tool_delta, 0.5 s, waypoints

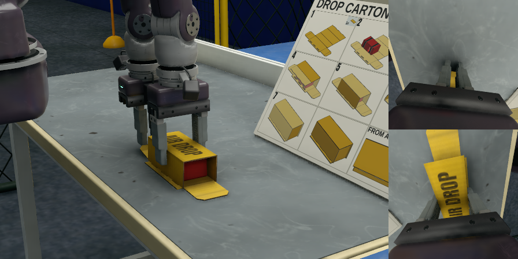R -36 382 1050, 0 100 -1, -90 0 -44, 62. L -101 395 1177, -1 100 2, 90 0 44, 16. Base. Camera 416, -1 31 95, 100 3 0

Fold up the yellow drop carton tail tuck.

R498499500501499500497 L492500499500499500501 B500500500
